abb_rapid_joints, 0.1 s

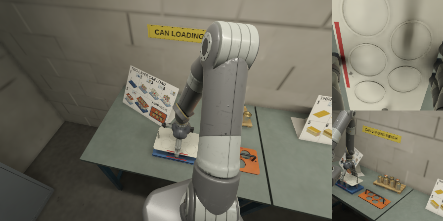R joints 23 34 13 132 -31 19 37, 438 -72 102, -1 0 -100, 87 -49 -1, 151, tips 0 -88 178, 30 87 179, 0 87 180, -30 87 179. Torso joints 912. Base. Camera 14 135 927, 62 -18 -76, -28 -96 0
MoveAbsJ [22.7,34.2,12.8,131.6,-30.6,19.3,37.3], vmax, fine, tool0;
g_MoveTo 151.4;
Set_thumb [0.0,-87.8,178.1];
Set_index [30.3,86.5,179.2];
Set_middle [0.0,86.8,179.5];
Set_ring [-30.3,86.8,179.4];
Set_torso [911.9];
Set_base [0.0,0.0,0.0];

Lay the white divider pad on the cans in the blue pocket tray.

MoveAbsJ [21.4,35.8,11.4,131.3,-30.8,17.6,38.5], vmax, fine, tool0;
g_MoveTo 136.6;
Set_thumb [0.0,-63.1,184.8];
Set_index [30.3,73.2,183.2];
Set_middle [0.0,74.7,183.3];
Set_ring [-30.3,74.6,183.2];
Set_base [-0.1,0.0,0.0];
